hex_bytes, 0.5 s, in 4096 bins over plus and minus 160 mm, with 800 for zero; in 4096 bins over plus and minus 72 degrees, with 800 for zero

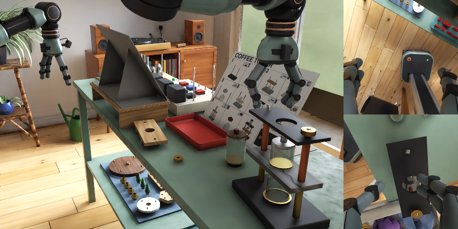R 229 254 755, 0 100 0, 99 0 16, 55, tips 0 -37 146, 12 35 146, -12 35 146. L -429 332 1255, 0 100 0, 77 0 -63, 126, tips 0 75 145, 12 -74 147, -12 -74 147. Base. Camera 525, 0 36 93, 100 0 0

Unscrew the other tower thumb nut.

4A49648498077F9A2D914800800800800800800800800800800800800800800800000800800800800800800800800800800800800
